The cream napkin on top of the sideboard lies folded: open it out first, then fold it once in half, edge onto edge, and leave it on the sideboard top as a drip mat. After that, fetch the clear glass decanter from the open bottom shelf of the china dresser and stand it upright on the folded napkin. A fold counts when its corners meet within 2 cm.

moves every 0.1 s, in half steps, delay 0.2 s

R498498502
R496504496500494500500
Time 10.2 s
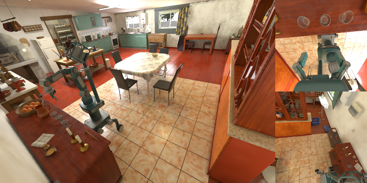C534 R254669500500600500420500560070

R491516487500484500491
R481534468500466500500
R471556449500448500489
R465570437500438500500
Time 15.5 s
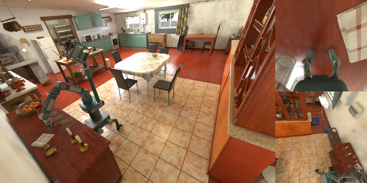C534 R231747466500600500442500419041

R500482502
R510482501
R524482500498500502497
R544480496496500504500
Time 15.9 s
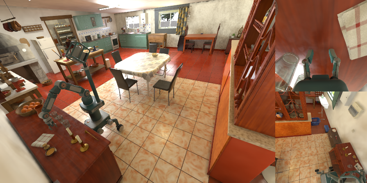C534 R231744467500600500442500419041

R556476494494498505500
R550478495494498503500
R534484497
R516490500498500500500
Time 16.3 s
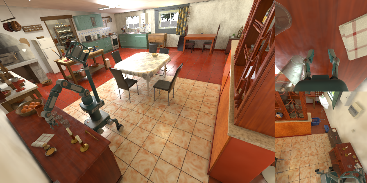C534 R241740465497600497442496418038

hold
hold
hold
R487498489500494500500
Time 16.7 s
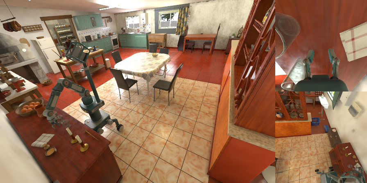C534 R244738464497600496442495418038

R473502475502486500503
R455506454504478500500
R439508438504470498500
R432510428504466498500
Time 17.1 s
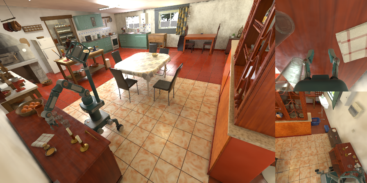C534 R238739459498600497451496413041

R432510428504466498500
R444514441502472500500
R458520458500478500500
R478522478500488500500
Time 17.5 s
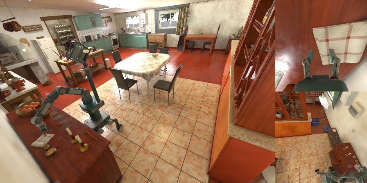C534 R226742445500600500471500404041

R493520495
R500514502
R500506502
hold
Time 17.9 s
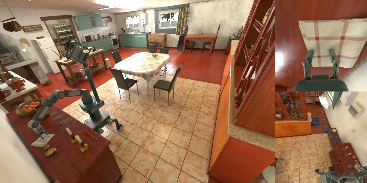C534 R221747441500600501478501402041

hold
R500502502
R500504504
R506504516500506500500
R511504531500512500500
R517504549498518500500
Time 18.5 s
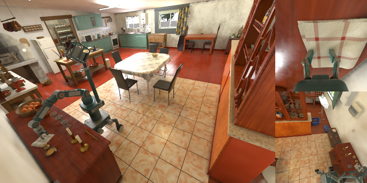C534 R221748441500600500477500403042

R520502562500524500500
R523502568500528498500
R525504568500528498500
R525504568502526500500
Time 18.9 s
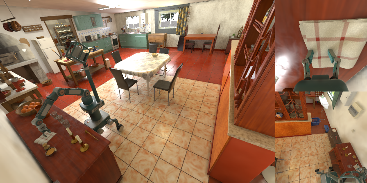C534 R225748451500600500463500407041

R523502566502526500500
R520502556502522500500
R514502543502516500500
R509496525
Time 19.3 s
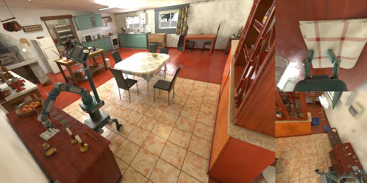C534 R230748464500600499446499416041

R503490512502504498500
R500484504
R500480502
R510482501498500502500
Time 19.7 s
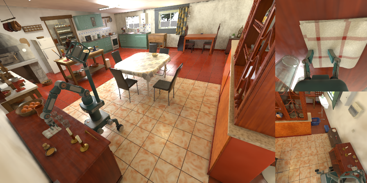C534 R232747468500600500442500419041

R524482498496500502497
R542478494496498502500
R551472491494498503500
R543476492
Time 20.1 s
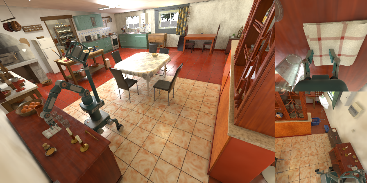C534 R234744467499600499442499419039

R530484495496500502500
R514490499
hold
hold
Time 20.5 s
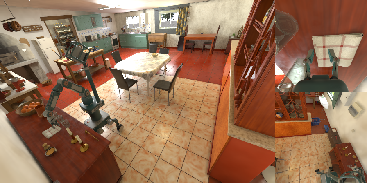C534 R244739464497600496442495418038

R502510500500498500500
R506522497
R508532497500496500500
R508536499
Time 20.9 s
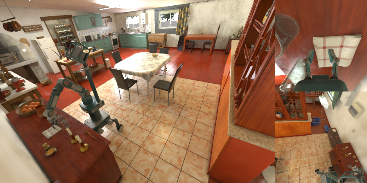C534 R244740464497600496443495418038

R504528500500498500500
R502514502
hold
R500506502500500500497
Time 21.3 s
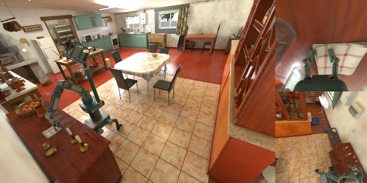C534 R245747463497600496445495417039

hold
hold
R500506504500500498500
hold
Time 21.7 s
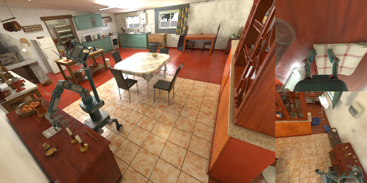C534 R246747463497600496445495417037

hold
hold
R498502502500500500490
R496500500
R496498498
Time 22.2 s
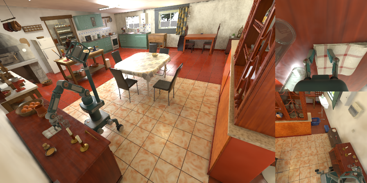C534 R246747463497600495445495417037

R496500498504500498493
R496498498515500490500
R496496498526500483500
R496496498532500479500
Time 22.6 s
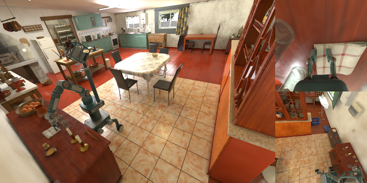C534 R245747462498600498445497417023

R496496498534500478495
R494496497534500478500
R494498497532500479494
R494498497530500479500
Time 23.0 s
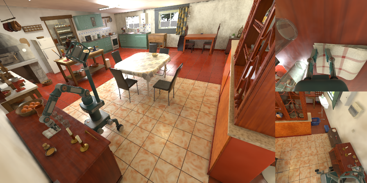C534 R244746461513597520446524419019

R496500496526500483492
R493504493521500486492
R491508491517500490495
R491508495
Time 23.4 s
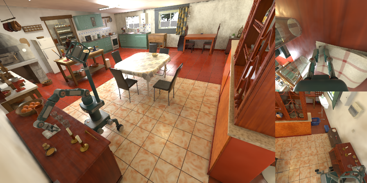C534 R243745459526588539451547426009

R496506500504502498500
R498492504
R498478504
R498468504
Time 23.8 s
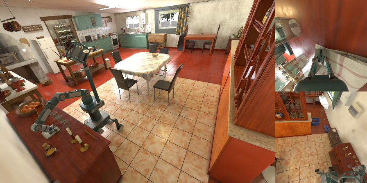C534 R242746458529585544453553430003

R498468504498500500495
R500480504
R500490502
hold
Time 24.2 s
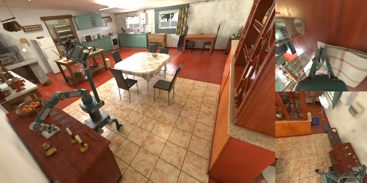C534 R242741458529585544453553429002

hold
hold
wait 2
R501486506496500502500
R501472506490500505500
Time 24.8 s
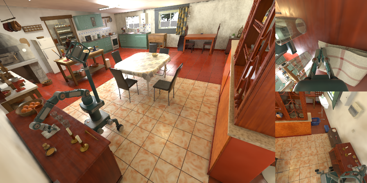C534 R242740458529585544453553430002

R496454498483500510500
R491444487479498514500
R479442470475492515500
R467448455473488515500
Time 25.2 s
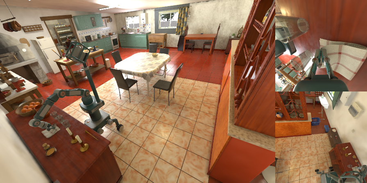C534 R241732457523591535450542424002

R458462444468484517500
R455476436462482520500
R453492432460482520500
R451506433460484518500
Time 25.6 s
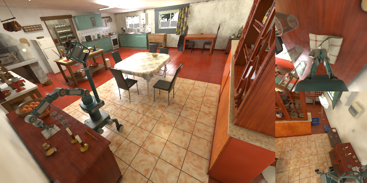C534 R234725447510598518454520414002

R451518435463486516500
R455524436465486514500
R462532446469488511500
R467534455475490509500
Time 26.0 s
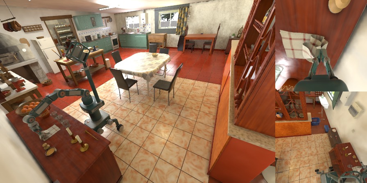C534 R222728430496599488465488407001

R474536466479492506500
R479536472481492506500
R481536476484494504500
R482534480486494503500
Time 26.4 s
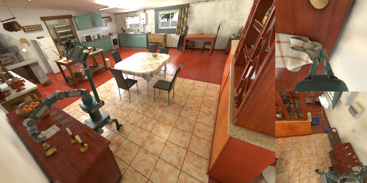C534 R216736422492596472473471408001

R486524485488496503500
R493514493492498503500
R498504498
hold
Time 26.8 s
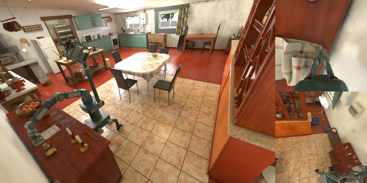C534 R214742418490593464476463410001

hold
hold
R496504498
R491508495500502498500
R487514491500504498500
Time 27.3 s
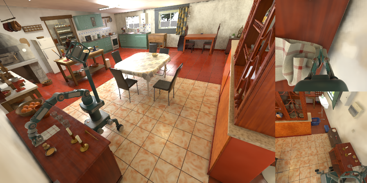C534 R213742417490593464477463410001

R485514487500504500500
R487512489500504500500
R491506493500504500510
R494500497498502500506
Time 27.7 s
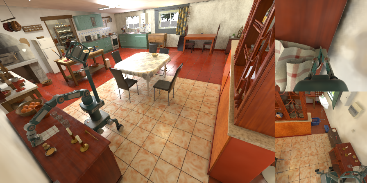C534 R211745415490593465474463411001

R498500502
hold
hold
hold
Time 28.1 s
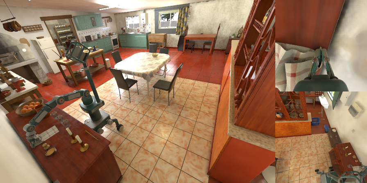C534 R210746414489593464473462411001

R500496502500500500512
R500494504
R501494506500500500515
hold
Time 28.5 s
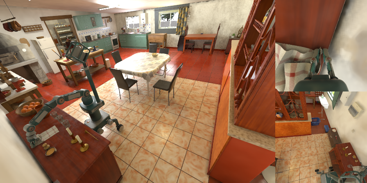C534 R210746414489593464473463411017

hold
R498494502
R498486498
R498470496
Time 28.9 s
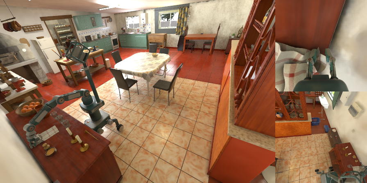C534 R210746414489593464473463411023

R500454498
R500440504
R501434508
R501442510
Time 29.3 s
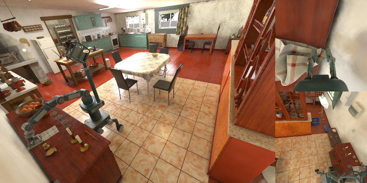C534 R210738413489593464473463411024

R501458508
R501478506
hold
hold
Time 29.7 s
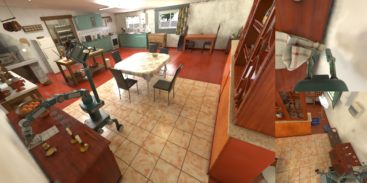C534 R210729414489593464473463411024

hold
R506498516502502498503
R511500533506506495510
R520502558511514493500
R528508580515520490507
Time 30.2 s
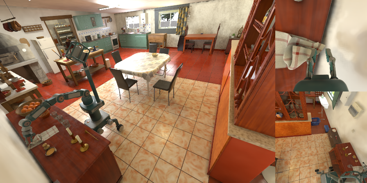C534 R211729416490593466472464411028

R534512595519524488500
R534516601521526488500
R534522599523526488500
R534530595523526488500
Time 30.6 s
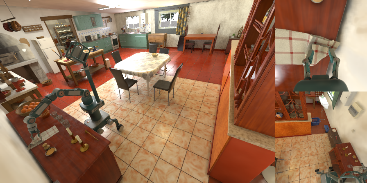C534 R217732433493597478456477413040

R531536589521524490500
R528538582519522492500
R522530562516518494500
R514520539510510497500
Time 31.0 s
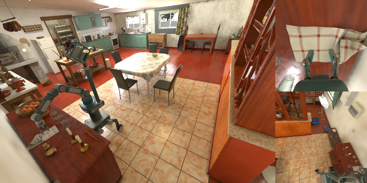C534 R225739452498600493439494421040

R506520519506504497500
R501524506
R498524502
R500518504
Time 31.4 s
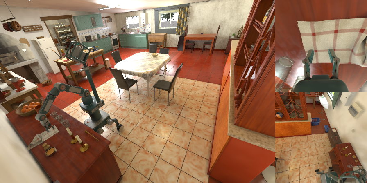C534 R227745459500600500434500425040

R501506508500496500500
R502504516500492500500
R505504526500488500500
R507504529500484500500
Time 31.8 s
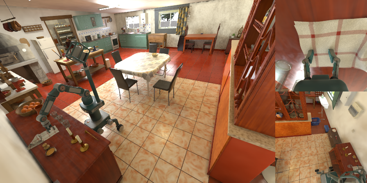C534 R228748460500600500435500424040

R505504528500484500500
R504502522502488500500
R501498514
R501490508
